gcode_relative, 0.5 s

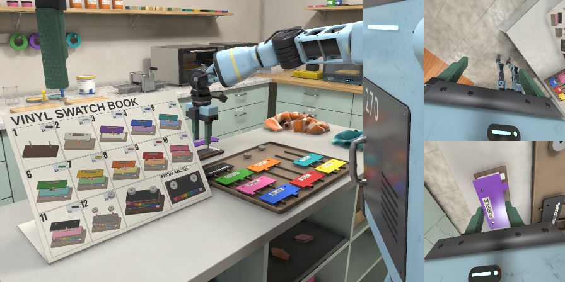R 490 -594 60, 0 0 -100, -82 57 0, 47. L 451 301 385, 0 0 -100, 0 -100 0, 110. Base. Camera 230 571 434, 18 -94 -30, -98 -19 0

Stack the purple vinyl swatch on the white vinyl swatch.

T1 G91 G1 X0.8 Y-0.7 Z-18.0 A0.0 B0.0 C0.0 S37.0
